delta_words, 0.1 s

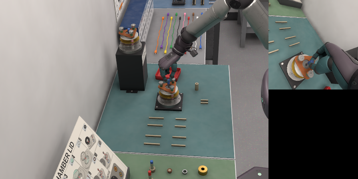R 74 1043 1455, -2 100 -1, -94 -2 -35, 0, tips 15 38 124, 16 55 124, 6 44 64, -10 41 57, -21 41 52. Base. Camera 1180, -5 60 80, 100 8 0

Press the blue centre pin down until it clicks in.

R down 5 tipaway 0t502519492i503484493m500501499r500501498l500500500 B500500500
